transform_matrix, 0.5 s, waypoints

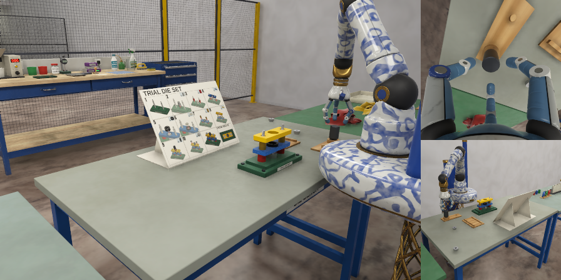R 356 -334 115, -1 0 -100, 100 0 -1, 63, tips 0 -39 147, 34 20 147, -35 20 147. Base. Camera -200 1027 442, 66 -69 -30, -72 -70 1
matrix: -0.002 1.000 -0.006 0.356 1.000 0.002 0.002 -0.334 0.002 -0.006 -1.000 0.115; gripper: 0.063; thumb: 0.000 -0.039 0.147; index: 0.034 0.020 0.147; middle: -0.035 0.020 0.147
base: 0.000 0.000 0.000

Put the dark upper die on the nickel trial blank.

matrix: -0.001 1.000 -0.006 0.358 1.000 0.001 0.001 -0.334 0.001 -0.006 -1.000 0.078; gripper: 0.064; thumb: 0.000 -0.040 0.147; index: 0.035 0.020 0.147
